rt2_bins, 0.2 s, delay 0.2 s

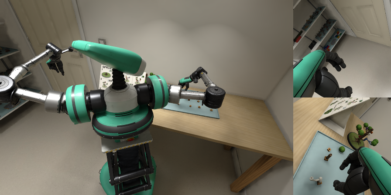R 259 -521 162, 1 0 -100, 67 75 0, 16, tips 16 25 124, 15 68 125, 6 43 74, -10 40 66, -21 39 59. L 475 368 331, 0 0 -100, -85 -53 0, 45, tips 15 -16 124, 24 -76 125, 6 -77 125, -10 -40 66, -21 -39 59. Base. Camera -538 44 835, 74 -24 -63, -28 -96 3

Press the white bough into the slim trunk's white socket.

0 119 143 112 91 126 161 213 128 128 128 128 128 128 128 128 128 128 128 128 128 128 128 128 128 128 128 128 128 134 128 128 128 128 128 128 128 128 128 128 128 128 128 128 128 128 128 128
